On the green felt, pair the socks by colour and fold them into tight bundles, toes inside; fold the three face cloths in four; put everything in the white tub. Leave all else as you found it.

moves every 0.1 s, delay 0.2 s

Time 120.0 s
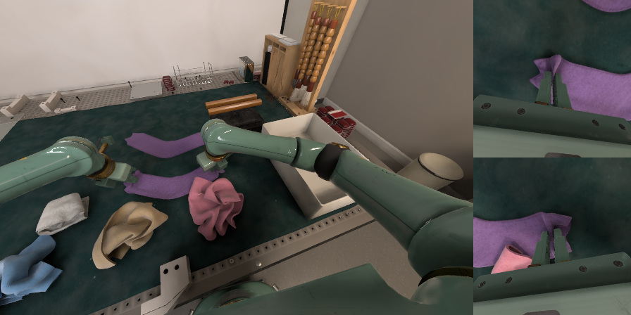C550 R475620337482595524578499563004e556575310 L407621324502595530599502488005e370554245

R498502497500500500500
L503502499499501500495
hold
L501502499
hold
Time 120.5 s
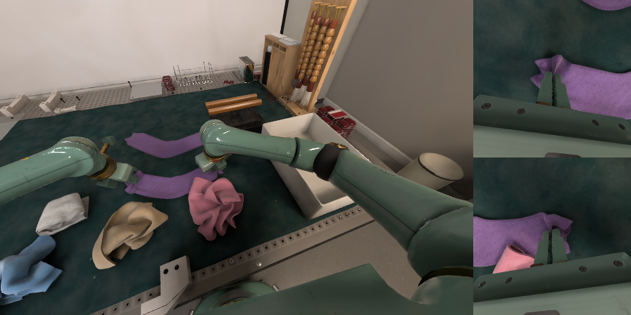C550 R475620336482595524578499563004e556575310 L408621323502595530599502487003e370554246

L501502499
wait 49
R499502498
R498502498 L502502498
hold
hold
hold
R497499505500501501500 L498499506501500500500
R495496511 L496497513502500501500
R494493515501501502500 L494493518503501501500
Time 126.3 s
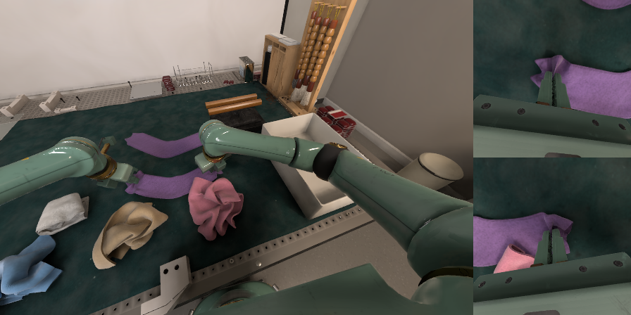C550 R474620336482595524578499563003e555575310 L408621323502595530599502487003e370554246

R495489515502502502500 L493489518504501501500
R495485515502502502500 L493485518504501502500
R494482515502502502500 L493483518504501502500
R494481515502501502500 L494481518503500502500
R494479514502501502500 L495479517503500502500
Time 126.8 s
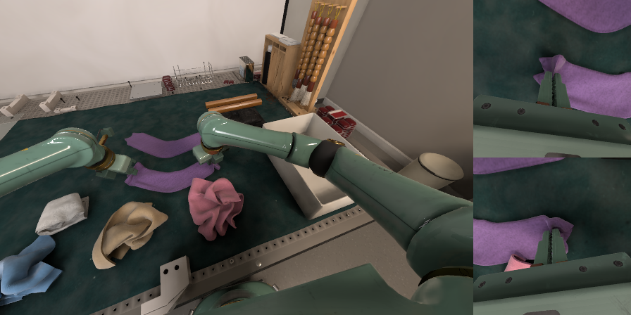C550 R471615344480594527580500560003e552572311 L405616332501594535599505486003e372552249

R494477512502501502500 L496477516503501502500
R496476510502502501500 L497475513
R497474509502501501500 L496473512502501501500
R497472510501501501500 L497472511502500501500
R497475510501501501500 L497475512502500502500
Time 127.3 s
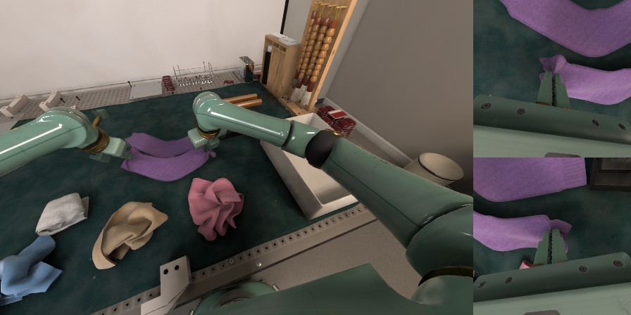C550 R468604350478593530581500558003e549565314 L402604340499592539599507485003e373548253

R496479510501501501500 L497479512502500502500
R496484512502501502500 L495484514502501502500
R495487513502502502500 L495487516503501502500
R494491515502502502500 L494491518503500502500
R494494516502502502500 L494494518503500503500
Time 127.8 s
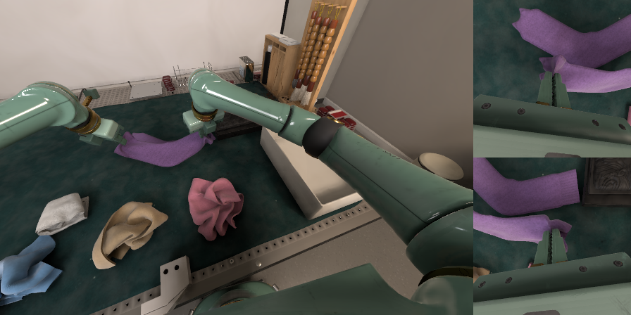C550 R466593356476592532582501557003e546559315 L400593347497590542598511484003e376545257

R494501515502501502500 L494501518503501503500
R494508514502501502500 L494508518504501503500
R493517514502502502500 L494518517504500503500
R494521513502502502500 L495523516503500503500
R496515508 L497517510
